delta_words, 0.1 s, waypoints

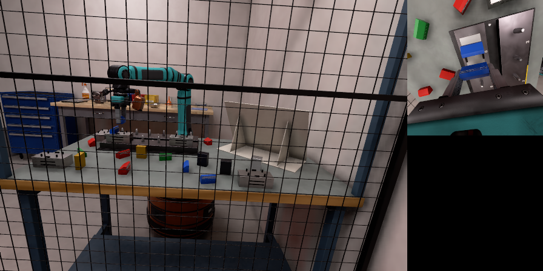R -409 200 993, -1 100 0, 0 0 100, 56. Base. Camera 346, 1 25 97, 100 -6 0

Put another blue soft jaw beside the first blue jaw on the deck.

R right 17 down 33 away 2 tipright 1 close 10 B500500500
